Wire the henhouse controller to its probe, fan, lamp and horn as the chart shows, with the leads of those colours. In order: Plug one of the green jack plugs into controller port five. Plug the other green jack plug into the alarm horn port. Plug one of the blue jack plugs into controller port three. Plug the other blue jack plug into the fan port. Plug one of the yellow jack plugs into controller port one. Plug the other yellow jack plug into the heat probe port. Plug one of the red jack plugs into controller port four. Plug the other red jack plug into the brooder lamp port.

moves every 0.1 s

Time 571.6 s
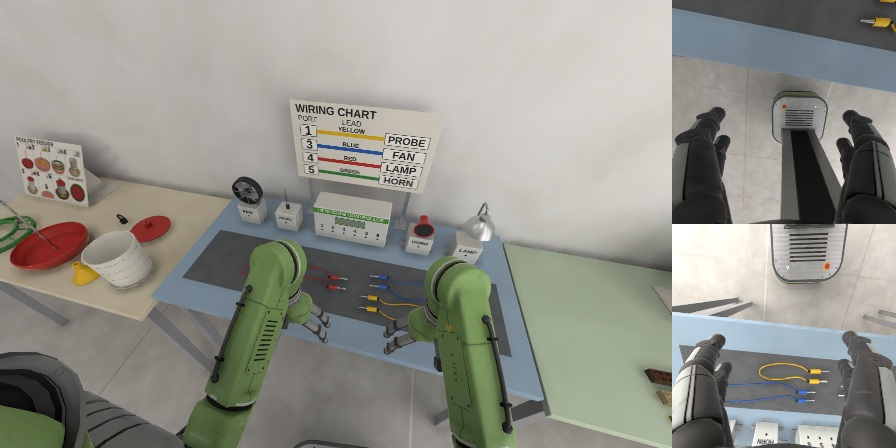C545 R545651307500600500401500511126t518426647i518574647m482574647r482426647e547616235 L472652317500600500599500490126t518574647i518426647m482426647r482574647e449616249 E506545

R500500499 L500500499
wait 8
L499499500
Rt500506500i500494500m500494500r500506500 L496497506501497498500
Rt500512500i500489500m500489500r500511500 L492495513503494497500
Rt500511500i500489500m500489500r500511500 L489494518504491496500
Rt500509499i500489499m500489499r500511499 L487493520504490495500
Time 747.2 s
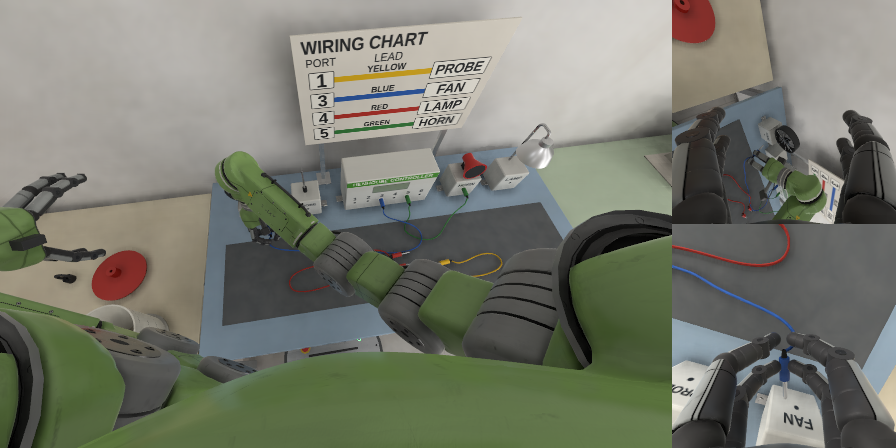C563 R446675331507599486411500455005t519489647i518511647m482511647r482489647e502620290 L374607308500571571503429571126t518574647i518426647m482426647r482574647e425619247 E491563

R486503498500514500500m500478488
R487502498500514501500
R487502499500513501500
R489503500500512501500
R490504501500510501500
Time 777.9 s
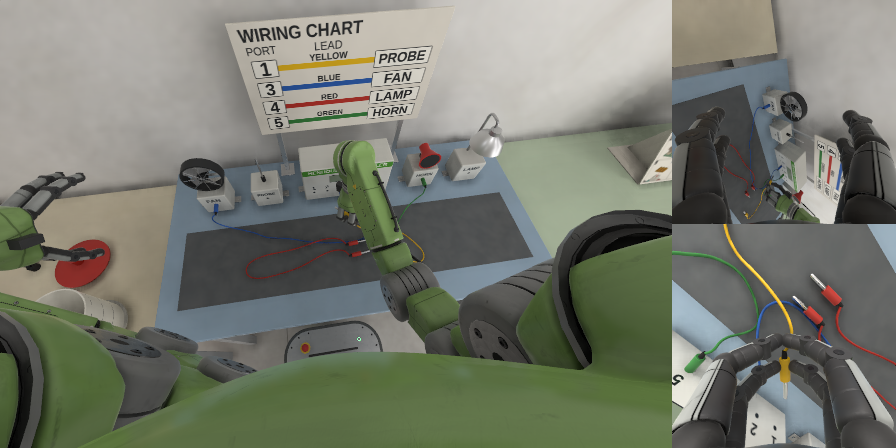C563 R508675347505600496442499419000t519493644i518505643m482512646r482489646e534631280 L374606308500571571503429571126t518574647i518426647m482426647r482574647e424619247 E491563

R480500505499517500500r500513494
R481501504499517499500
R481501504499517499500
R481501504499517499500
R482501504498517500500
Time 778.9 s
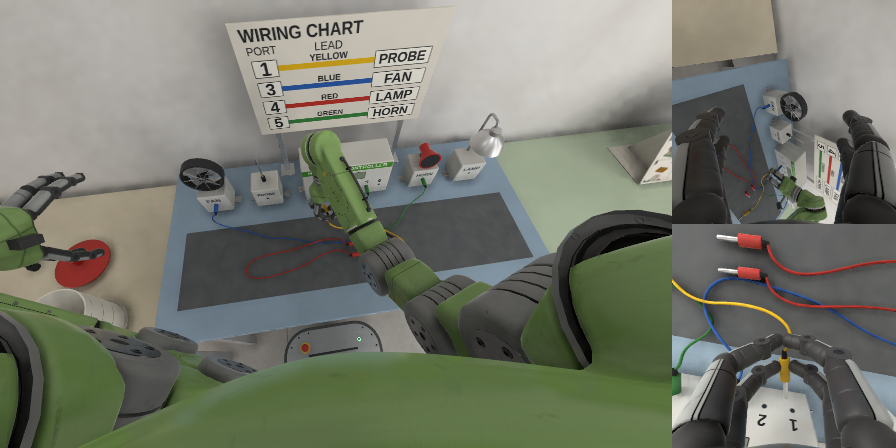C563 R489677351504599488406499465000t519493644i518505643m482512646r482489646e524629292 L374606308500571571503429571126t518574647i518426647m482426647r482574647e424619247 E491563

R488501504499513500500
R488502503499512500500
R489503503499511500500
R490503504500510500500
R490504506500506500500
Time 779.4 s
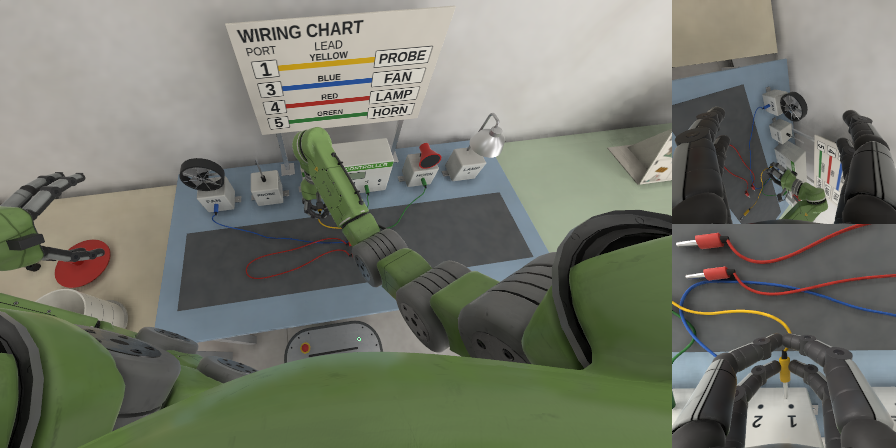C563 R483678354502599485401500484000t519493644i518505643m482512646r482489646e520627296 L374606308500571571503429571126t518574647i518426647m482426647r482574647e424619247 E491563

R491506508
R495504505
R499501501
R501499499
hold
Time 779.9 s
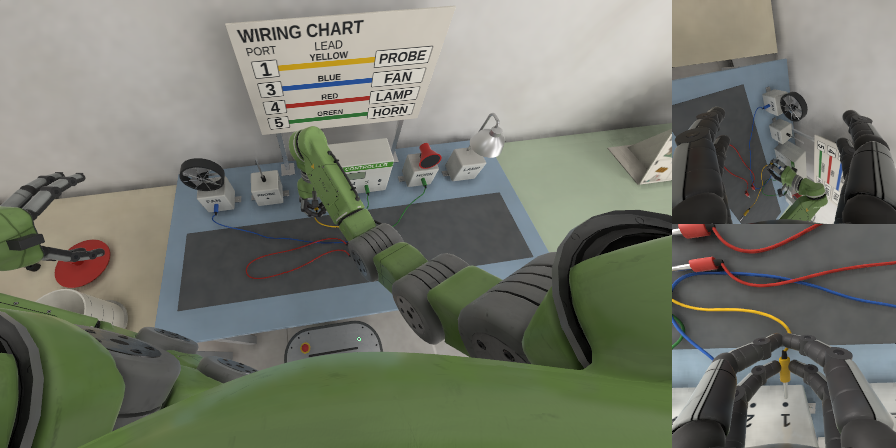C563 R481680356502599485401500485000t519493644i518505643m482512646r482489646e518626298 L374606308500571571503429571126t518574647i518426647m482426647r482574647e424619247 E491563

hold
hold
hold
R502500499
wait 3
R501499500
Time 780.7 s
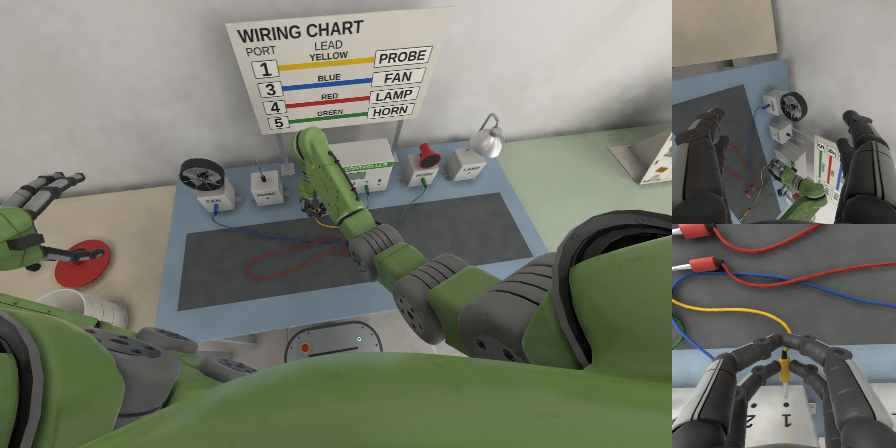C563 R481680356502599485401500485000t519493644i518505643m482512646r482489646e519626298 L374606308500571571503429571126t518574647i518426647m482426647r482574647e424619247 E491563

R500498501501501500500
R500498502502502500500
R500499502
R501500502
R501500503
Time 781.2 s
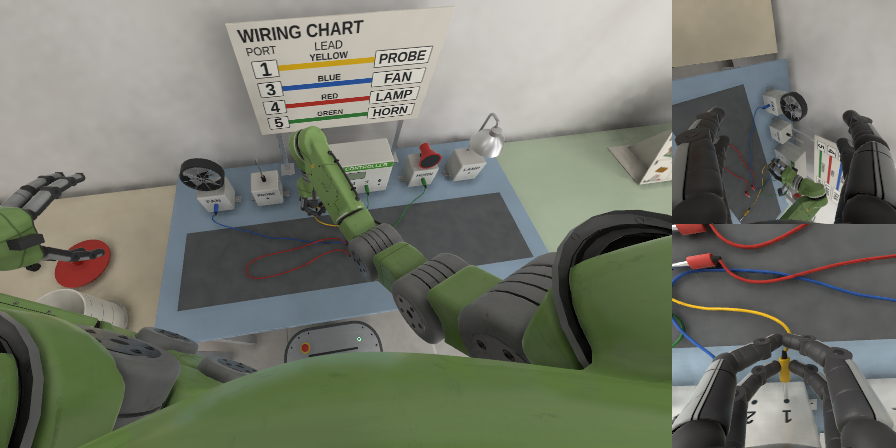C563 R481680357502599487401500486000t519493644i518505643m482512646r482489646e518626299 L374606308500571571503429571126t518574647i518426647m482426647r482574647e424619247 E491563

R500499504
R499499504
R500499504
R501499503
R501499503502500501500
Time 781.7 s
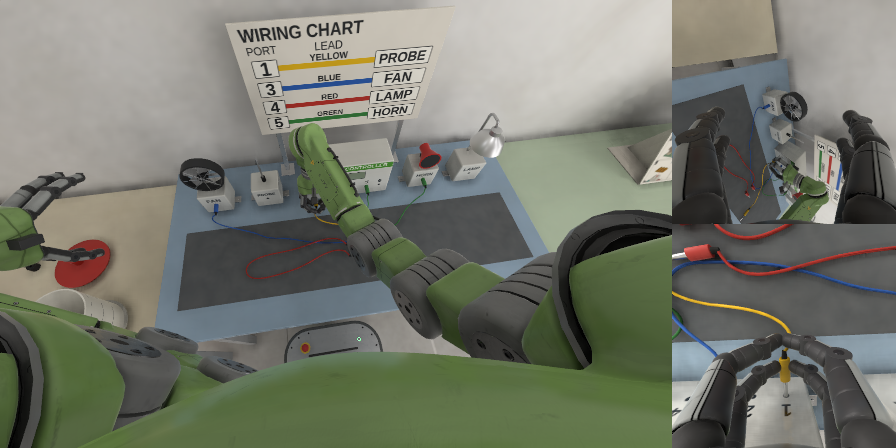C563 R480680359502599487401500486000t519493644i518505643m482512646r482489646e518624301 L374606308500571571503429571126t518574647i518426647m482426647r482574647e424619247 E491563

R501500502504500501500
R501500502506500501500
R500499502507500501500
R500500503507500501500
R500500503507500501500
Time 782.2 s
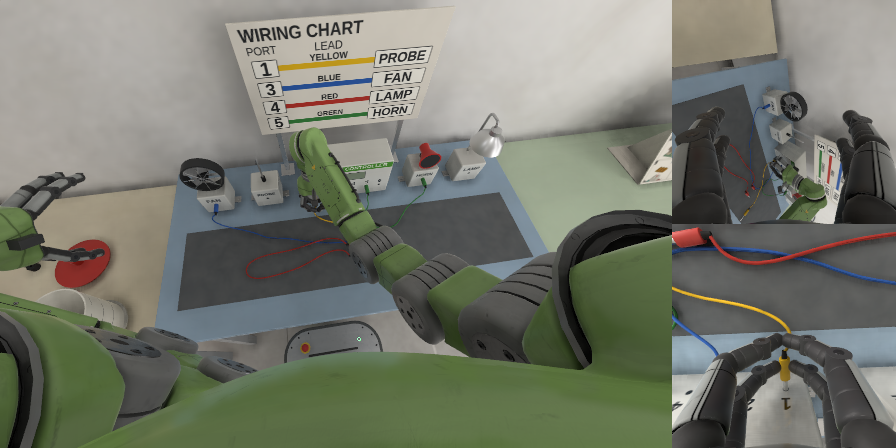C563 R480680361500600496401500486000t519493644i518505643m482512646r482489646e519627298 L374606308500571571503429571126t518574647i518426647m482426647r482574647e424619247 E491563

R501500503506500501500
hold
hold
hold
Rt500503499i500495498
Rt500499500i500500499m500492496r500508497
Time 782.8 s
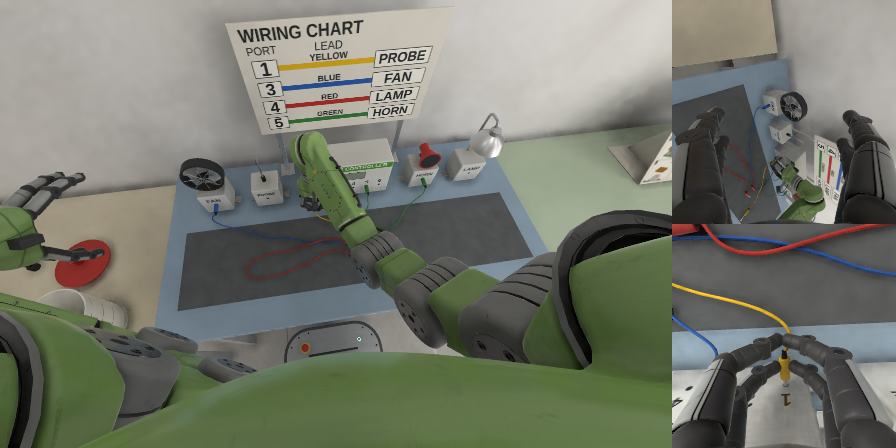C563 R480681362499600501401500486000t519493644i518505643m482512646r482489646e520629296 L374606308500571571503429571126t518574647i518426647m482426647r482574647e424619247 E491563

Rt500492501i500509502m500501499r500498499
Rt500487502i500515503m500508500r500491500
Ri500514503m500509500r500490500
Rm500508501r500491501
Rm500504501r500496501
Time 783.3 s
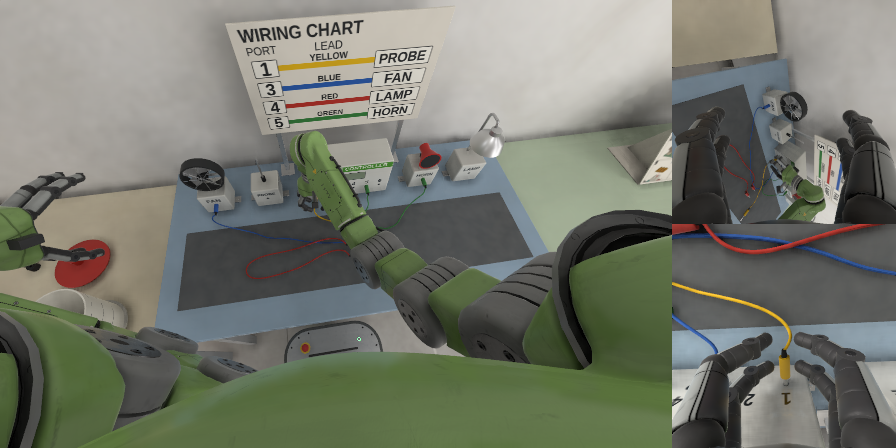C563 R480681362499600501401500486024t519480646i518519646m482521646r482479646e520628295 L374606308500571571503429571126t518574647i518426647m482426647r482574647e424619247 E491563

Rm500501500
hold
R501500496
R502501493
R503502491
R503502491
